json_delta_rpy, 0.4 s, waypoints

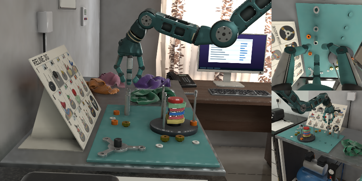R 622 -124 149, 1 0 -100, -88 47 -1, 33, tips 0 -25 152, 21 12 152, -22 13 152. Base. Camera 573 1129 400, 2 -97 -23, -100 -3 3

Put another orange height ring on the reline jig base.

{"arm": {"position": {"x": 9.4, "y": 0.1, "z": -5.7}, "rotation": {"roll": 0.0, "pitch": 0.6, "yaw": 0.0}, "thumb": {"thumb_x": 0.0, "thumb_y": 0.5, "thumb_z": 0.0}, "index": {"index_x": -0.3, "index_y": 0.1, "index_z": 0.1}, "middle": {"middle_x": 0.6, "middle_y": -0.7, "middle_z": 0.0}}, "base": {"forward": 38.9, "left": 0.0, "turn_left": 0.0}}
